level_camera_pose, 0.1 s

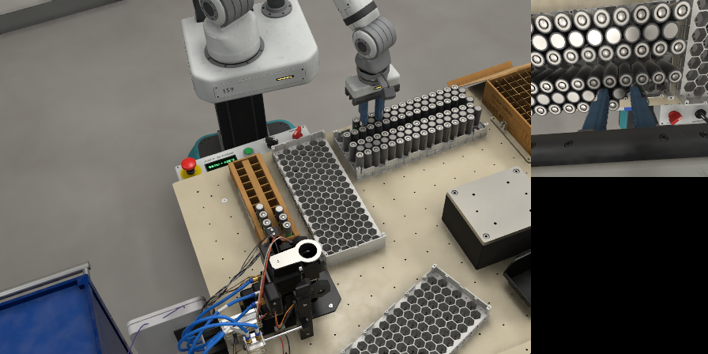R 143 1061 1074, 0 100 0, -94 0 -34, 26. Camera 1144, -7 76 65, 100 9 0
R536765518500600500406500466026

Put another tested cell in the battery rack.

R535762518500600500406500466026
